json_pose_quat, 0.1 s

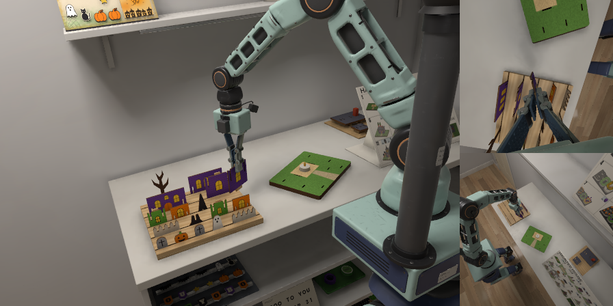R 467 234 137, 0 1 -100, -90 -44 0, 3. Base. Camera -417 605 650, 83 -33 -44, -41 -91 -10
{"arm": {"position": [0.467, 0.234, 0.137], "rotation": [0.002, -0.848, 0.530, 0.002], "gripper": 0.003}, "base": [0.000, 0.000, 0.000]}

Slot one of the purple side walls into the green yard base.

{"arm": {"position": [0.473, 0.203, 0.144], "rotation": [0.002, -0.886, 0.464, 0.002], "gripper": 0.000}}
